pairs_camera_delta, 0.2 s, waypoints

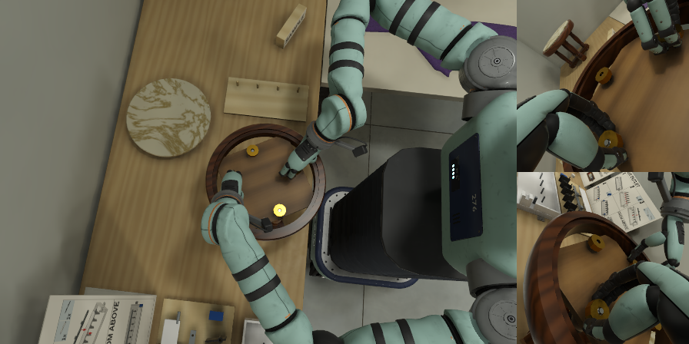R 92 -7 888, -2 26 97, -81 56 -16, 21, tips 12 24 104, 20 56 105, 5 59 105. L -53 45 871, -1 25 97, 5 97 -25, 22, tips 16 -19 105, 20 -53 105, 5 -55 106. Base. Camera 1841, 2 -25 -97

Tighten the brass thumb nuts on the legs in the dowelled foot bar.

R: position x=+4 y=+10 z=-3 rotation rx=-0.1 ry=+1.9 rz=+7.2 grip=-15 thumb thumb_x=+5 thumb_y=+23 thumb_z=-8 index index_x=-1 index_y=-11 index_z=-3 middle middle_x=+0 middle_y=-12 middle_z=-4 | L: position x=-4 y=-10 z=+3 rotation rx=+0.1 ry=+1.5 rz=+7.6 grip=-15 thumb thumb_x=-3 thumb_y=-5 thumb_z=-1 index index_x=+0 index_y=+2 index_z=+0 middle middle_x=+0 middle_y=+2 middle_z=-1
